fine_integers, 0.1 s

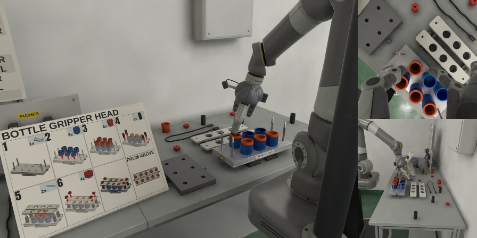R 419 -47 134, 23 18 -96, 62 -79 0, 58, tips 0 -42 176, 30 124 157, 0 39 179, -30 125 157. Base. Camera -268 625 524, 80 -48 -36, -53 -85 -4
41901,-4715,13431,-28529,-9869,-4198,5766,0,-4158,17593,3034,12442,15670,0,3938,17864,-3034,12457,15714,0,0,0

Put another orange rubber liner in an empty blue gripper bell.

43017,-4474,16162,-28397,-10487,-4211,5807,0,-4234,17599,3034,12403,15714,0,3950,17857,-3034,12463,15736,0,0,-1
